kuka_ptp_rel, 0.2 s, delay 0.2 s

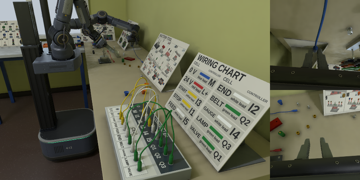R joints -23 23 -10 146 38 -39 -31, 409 -168 921, 72 -3 -69, -5 -100 0, 26. L joints 5 76 28 44 -90 92 -58, 664 287 860, 2 69 -72, -100 -1 -3, 11. Torso joints 503. Base. Camera 218 -1594 1267, 22 88 -42, 97 -25 0

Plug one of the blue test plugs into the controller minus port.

L: PTP_REL {A1 -0.14, A2 -3.74, A3 2.64, A4 1.70, A5 3.52, A6 0.03, A7 0.13}
L: GRIP(0.3)
